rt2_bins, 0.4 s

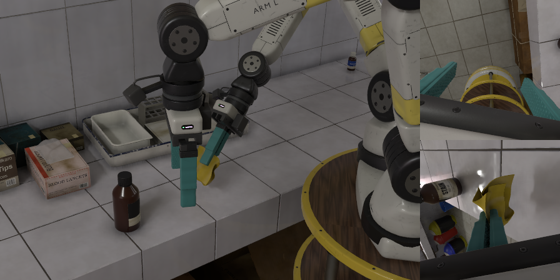R 529 -63 90, 35 61 -71, -35 -62 -70, 4. L 500 343 292, 0 0 -100, 35 -94 0, 110. Camera 313 1186 841, 14 -87 -48, -98 -17 2

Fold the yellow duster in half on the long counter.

0 128 128 129 128 128 128 255 128 128 128 128 128 128 0
